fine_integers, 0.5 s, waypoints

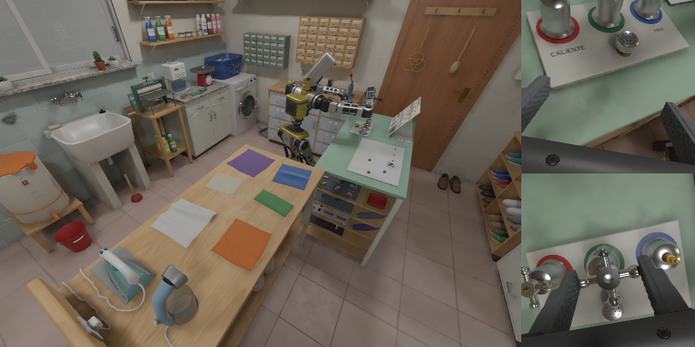R 494 -365 1006, 12 -27 -96, -91 -42 0, 58. L 519 -142 952, -11 -77 -63, -99 14 0, 110. Base. Camera -1332 -1322 1797, 44 64 -63, 83 -56 1
49386,-36503,100615,24902,-15920,3673,5820,51942,-14179,95152,15482,-17906,7381,11000,0,0,0

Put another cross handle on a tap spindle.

50928,-35063,98358,24825,-16043,3805,5230,51917,-14182,95168,15476,-17906,7382,11000,-5,0,1
